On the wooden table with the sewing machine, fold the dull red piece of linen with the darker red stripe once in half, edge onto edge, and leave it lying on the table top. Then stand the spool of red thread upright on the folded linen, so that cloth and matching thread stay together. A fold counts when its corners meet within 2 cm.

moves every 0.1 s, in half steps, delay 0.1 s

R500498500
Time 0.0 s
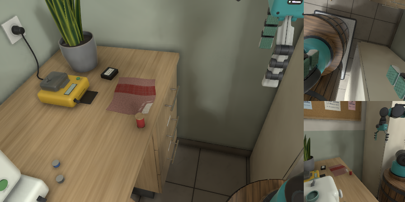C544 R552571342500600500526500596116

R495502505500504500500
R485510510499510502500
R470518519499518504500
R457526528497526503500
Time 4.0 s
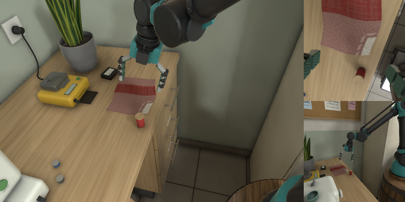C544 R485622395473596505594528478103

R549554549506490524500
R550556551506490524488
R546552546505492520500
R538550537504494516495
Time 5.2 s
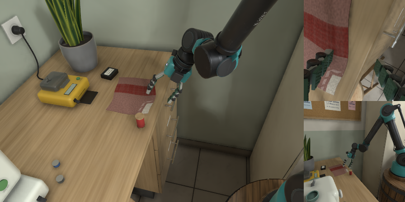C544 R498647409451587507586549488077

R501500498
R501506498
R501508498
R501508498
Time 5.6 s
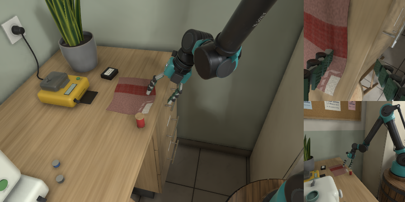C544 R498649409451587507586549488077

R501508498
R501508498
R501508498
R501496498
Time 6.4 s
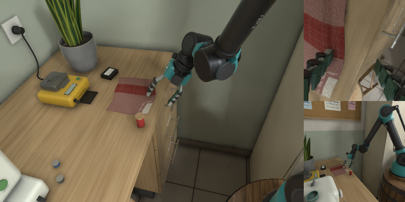C544 R498650409451587507586549488077

hold
R507502498501498504500
R516506496502498509500
R522506496501500513500
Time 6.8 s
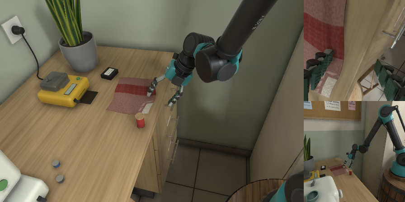C544 R499651409448585507584553489079

R526506497502500515500
R528506495502500515500
R528506495502500515500
R526506495502500515500
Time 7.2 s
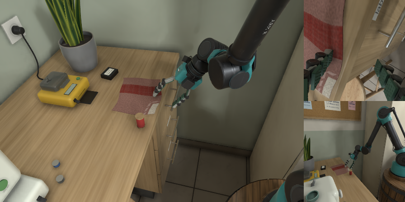C544 R505652408438578508577563490078

R524506496503500513500
R522506496501500511500
R518502497502500509484
R509492498501500504500
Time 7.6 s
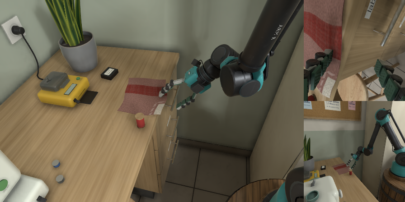C544 R509653408430571510570571491078

R498484499499500502468
R492480498
R490480499501500498460
R487482501501500498470
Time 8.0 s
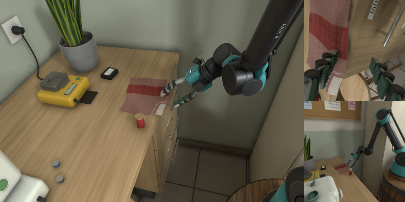C544 R508650408430571509570571491049

R487484501500500500467
R489486501
R491488502501500498475
R491490502
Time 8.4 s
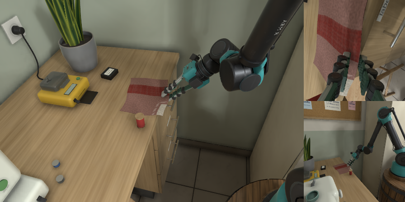C544 R505646408430570509570571491010

R492488500
R494490498
R496490499
hold
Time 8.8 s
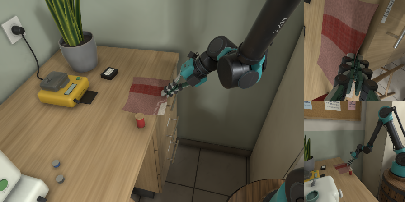C544 R504645408430571509570571491002

hold
hold
R498492499498500493500
R496486501496502484500
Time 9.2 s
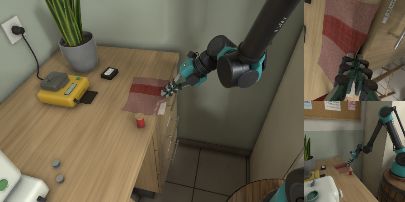C544 R503644409431572509572569491002

R491480504496502476500
R488476507498502470500
R488476507496502468500
R486476505496502468500
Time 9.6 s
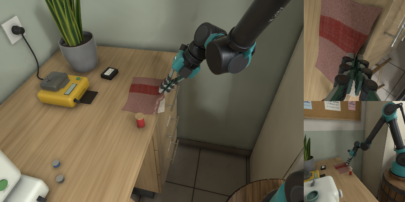C544 R501640410448585507584552488002

R484476506495502465500
R482478503495502465500
R481482501495500465500
R481482501495500465500
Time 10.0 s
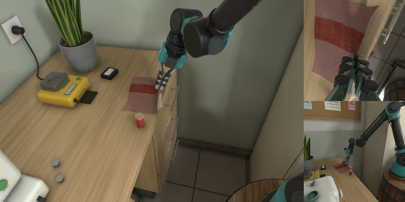C544 R497636411472596504595529486002

R481482503495500465500
R481482501495500465500
R481484501494500467500
R479486501494500467500
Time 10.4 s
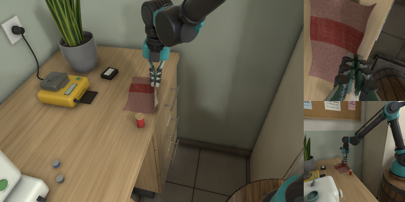C544 R494633412494600500599506485002

R479488502495500465500
R479490502495500465500
R479492501495500465500
R477492502495500465500
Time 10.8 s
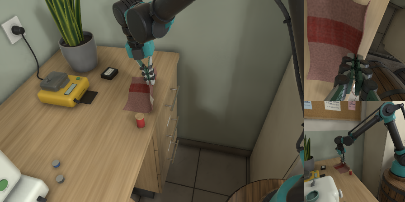C544 R489631412519598497597481485002

R477492502495500465500
R477494502495500465500
R468504504495500472500
R455516506496500478500
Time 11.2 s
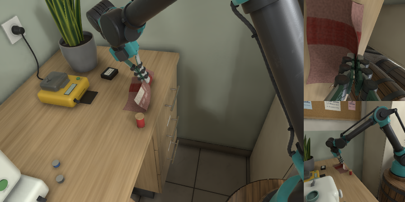C544 R482631413545589493588455487002

R448530507
R448536507
R453534506
R457526505
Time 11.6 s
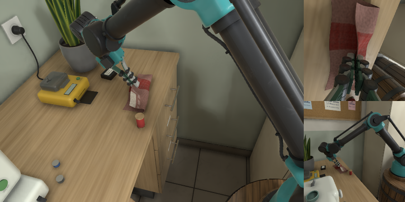C544 R471638415550587492586450487002

R464516505
R472508505
R483502502
hold
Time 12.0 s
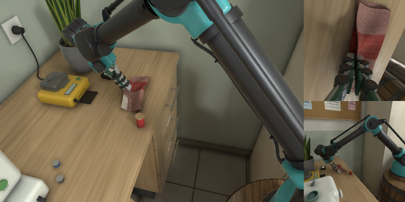C544 R465641416549587492586450487002

hold
hold
hold
R501494498501500498510
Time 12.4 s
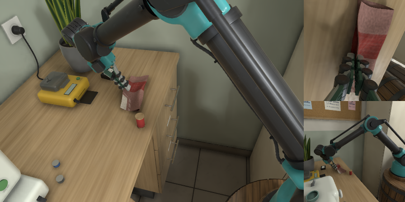C544 R465641416549587492586450487002

R501492498501500498520
R501492498500500500500
R501490498500500500523
R498486499
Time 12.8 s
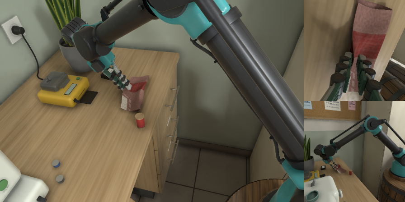C544 R465640416550586492586450487023

R494482498500500500509
R490470499
R486460496501500502514
R494458484503502513500
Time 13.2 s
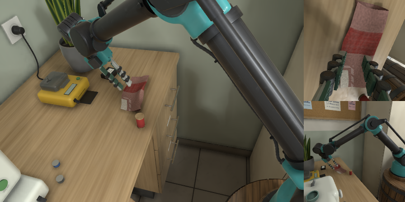C544 R463636416549587492586450487033

R506460471506504522522
R517464459507506529500
R521468454508506533523
R523470452507506535500
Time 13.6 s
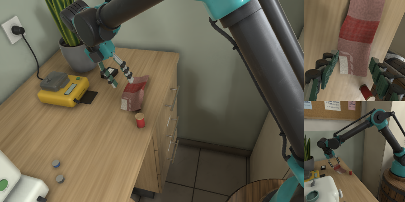C544 R465628409531595495593469482064

R525470453507506535521
R525470455508506533500
R522474458507506529511
R515480469504504522500
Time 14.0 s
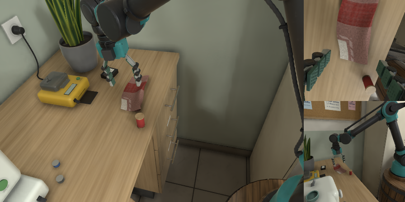C544 R469623400509600499597491477087

R510486480502502515500
R505492489
hold
R501496498
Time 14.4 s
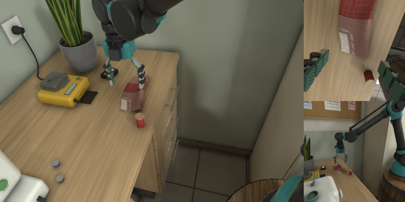C544 R471621397500600500597500476090

hold
R502496494500500500494
R508498479
R518500457500500500482
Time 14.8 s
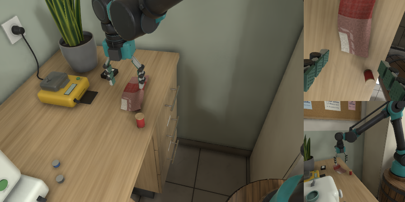C544 R471621395500600500597500476090

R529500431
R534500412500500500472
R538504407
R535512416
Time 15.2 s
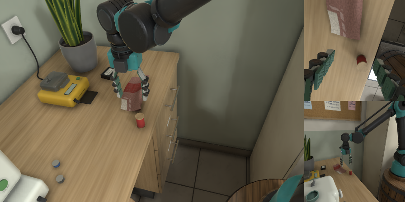C544 R477622381500600500597500476066

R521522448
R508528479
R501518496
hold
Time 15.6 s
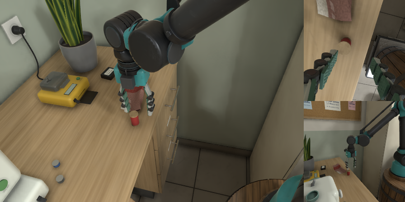C544 R481627372500600500597500476062

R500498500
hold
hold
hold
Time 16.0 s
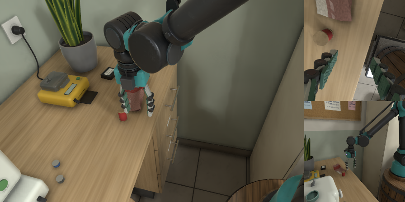C544 R481627372500600500597500476062

R486498506
R469498516
R451496528
R439498533502500501497
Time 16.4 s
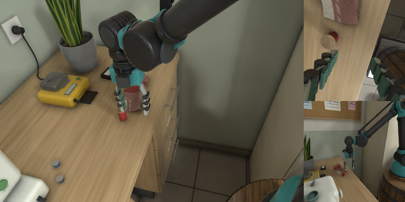C544 R475627375500600500597499476062

R444508530
R459520522499500502494
R478532511
R493540502
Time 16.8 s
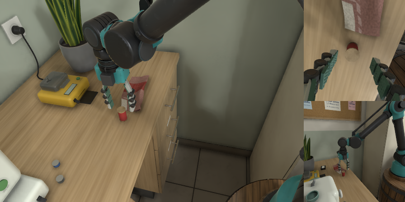C544 R466632381500600499597500476058

R501538498502500501496
R501528498
R501514498
hold
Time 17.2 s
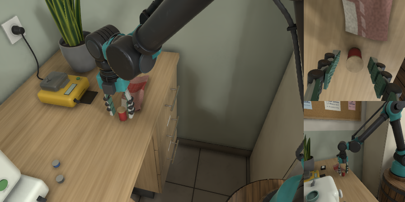C544 R465639381500600500597500476054

hold
R501496498500500500482
hold
hold
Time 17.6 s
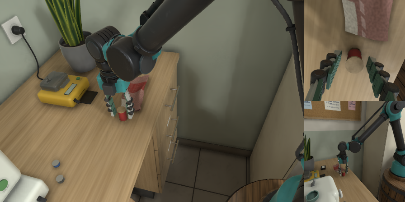C544 R465639381500600500597500476037

hold
R502496499500500500480
hold
hold
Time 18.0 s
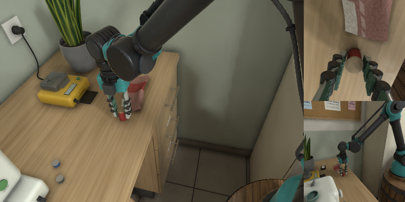C544 R466639381500600500597500476028

R501498498
hold
hold
R501480498
R500458500
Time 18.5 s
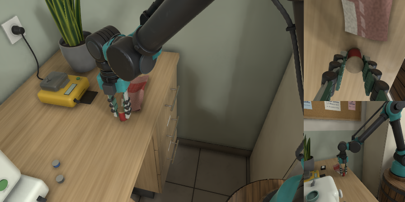C544 R465637381500600500597500476027

R502436507
R504424522
R512442553
R517472583
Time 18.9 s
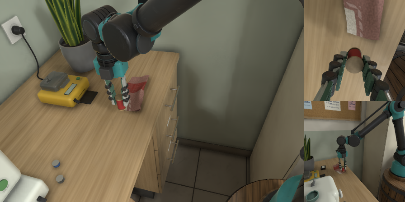C544 R466624386500600500597500476027

R519490598
R519498598
R518516586
R514532570
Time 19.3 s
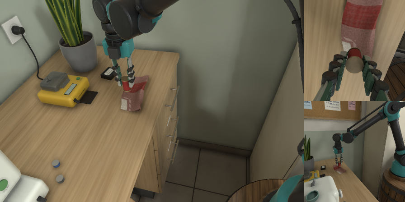C544 R470625407500600499597500476027

R510532548
R505524528
R502510509
R502502501
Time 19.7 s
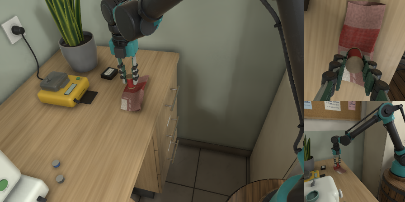C544 R471631415500600500597500476027

hold
R501496498
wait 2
R501510498
R501524498
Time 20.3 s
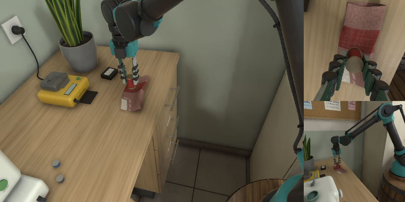C544 R471631415500600500597500476027

R501526498
R501520498
R501514498
R501508498
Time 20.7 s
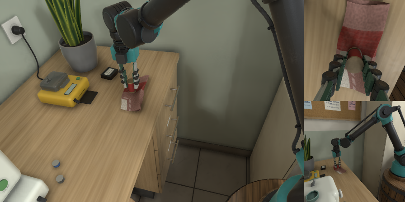C544 R471637415500600500597500476027

R502504499
hold
hold
hold
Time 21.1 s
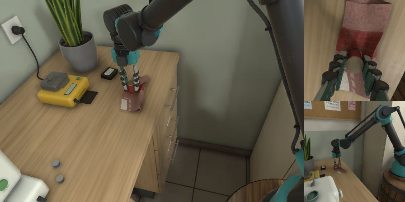C544 R471638415500600500597500476027

R501498498500500500513
hold
hold
hold
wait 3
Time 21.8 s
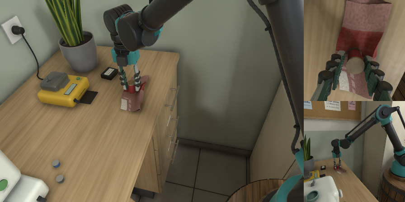C544 R471638415500600500597500476041

hold
R501496498500500500518
R501494498
R501490496500500500515
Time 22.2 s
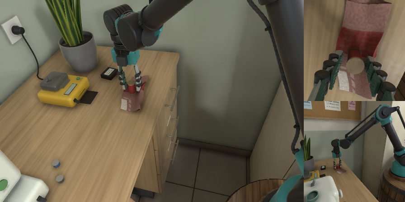C544 R471638415500600500597500476051

R502476494
R504458495500500500507
R506436491
R512420487500500500512
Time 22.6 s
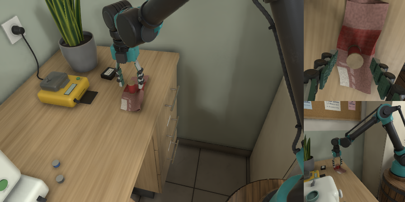C544 R471632414500600500597500476068

R522416471
R535422456502500501514
R541432447
R541444449500500500507
